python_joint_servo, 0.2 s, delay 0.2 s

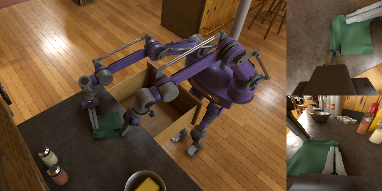R joints 12 68 93 73 78 86, 757 -124 278, 36 87 -34, 93 -38 0, 3. L joints -15 36 101 2 54 -8, 668 -21 274, 44 -17 -88, -36 -93 0, 11. Torso joints 281. Camera 919 422 1149, -42 -49 -77, -77 64 1
right.servo_j([0.212, 1.186, 1.632, 1.271, 1.361, 1.501])
right.gripper.move(0.003)
left.servo_j([-0.258, 0.628, 1.763, 0.029, 0.946, -0.137])
left.gripper.move(0.011)
torso.move(0.281)

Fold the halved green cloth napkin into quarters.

right.servo_j([0.212, 1.188, 1.629, 1.271, 1.360, 1.501])
right.gripper.move(0.005)
left.servo_j([-0.267, 0.628, 1.766, 0.022, 0.945, -0.126])
left.gripper.move(0.000)
